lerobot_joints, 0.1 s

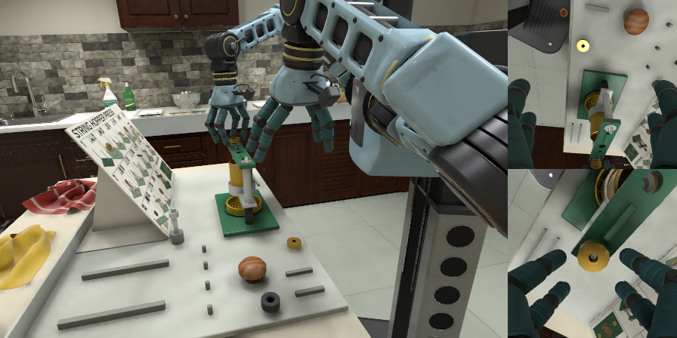R joints 141 2 -130 86 -31 71 173, 441 8 196, -1 0 -100, 48 88 -1, 48, tips 18 -32 131, 19 33 131, -19 31 131, -19 -31 131. L joints 129 95 -83 143 -53 104 90, 262 259 242, 14 -21 -97, 85 53 1, 112, tips 18 66 131, 19 -66 131, -19 -67 131, -19 66 131. Torso joints 655. Base. Camera 229 754 377, 19 -92 -34, -98 -18 -4
{"right_j1.pos": 141.3, "right_j2.pos": 1.7, "right_j3.pos": -130.1, "right_j4.pos": 86.3, "right_j5.pos": -31.1, "right_j6.pos": 71.0, "right_j7.pos": 172.5, "right_grip.pos": 43, "right_thumb_x.pos": 18.1, "right_thumb_y.pos": -31.6, "right_thumb_z.pos": 130.7, "right_index_x.pos": 18.6, "right_index_y.pos": 32.9, "right_index_z.pos": 130.9, "right_middle_x.pos": -18.6, "right_middle_y.pos": 31.3, "right_middle_z.pos": 130.8, "right_ring_x.pos": -18.6, "right_ring_y.pos": -31.1, "right_ring_z.pos": 131.2, "left_j1.pos": 129.0, "left_j2.pos": 94.8, "left_j3.pos": -83.3, "left_j4.pos": 143.4, "left_j5.pos": -52.8, "left_j6.pos": 103.6, "left_j7.pos": 89.5, "left_grip.pos": 100, "left_thumb_x.pos": 18.2, "left_thumb_y.pos": 66.1, "left_thumb_z.pos": 131.5, "left_index_x.pos": 18.6, "left_index_y.pos": -65.9, "left_index_z.pos": 131.1, "left_middle_x.pos": -18.6, "left_middle_y.pos": -66.5, "left_middle_z.pos": 131.1, "left_ring_x.pos": -18.6, "left_ring_y.pos": 66.3, "left_ring_z.pos": 131.1, "t1.pos": 654.5, "forward.pos": 0.0, "left.pos": 0.0, "turn_left.pos": 0.0}

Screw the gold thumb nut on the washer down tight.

{"right_j1.pos": 140.2, "right_j2.pos": 2.0, "right_j3.pos": -128.8, "right_j4.pos": 85.3, "right_j5.pos": -32.5, "right_j6.pos": 72.1, "right_j7.pos": 166.9, "right_grip.pos": 42, "right_thumb_x.pos": 18.1, "right_thumb_y.pos": -31.4, "right_thumb_z.pos": 130.7, "right_index_x.pos": 18.6, "right_index_y.pos": 32.6, "right_index_z.pos": 131.1, "right_middle_x.pos": -18.6, "right_middle_y.pos": 31.6, "right_middle_z.pos": 130.7, "right_ring_x.pos": -18.6, "right_ring_y.pos": -31.5, "right_ring_z.pos": 130.8, "left_j1.pos": 129.0, "left_j2.pos": 94.8, "left_j3.pos": -83.3, "left_j4.pos": 143.4, "left_j5.pos": -52.8, "left_j6.pos": 103.6, "left_j7.pos": 89.5, "left_grip.pos": 100, "left_thumb_x.pos": 18.2, "left_thumb_y.pos": 66.1, "left_thumb_z.pos": 131.5, "left_index_x.pos": 18.6, "left_index_y.pos": -65.8, "left_index_z.pos": 131.2, "left_middle_x.pos": -18.6, "left_middle_y.pos": -66.4, "left_middle_z.pos": 131.2, "left_ring_x.pos": -18.6, "left_ring_y.pos": 66.2, "left_ring_z.pos": 131.2, "t1.pos": 654.5, "forward.pos": 0.0, "left.pos": 0.0, "turn_left.pos": 0.0}
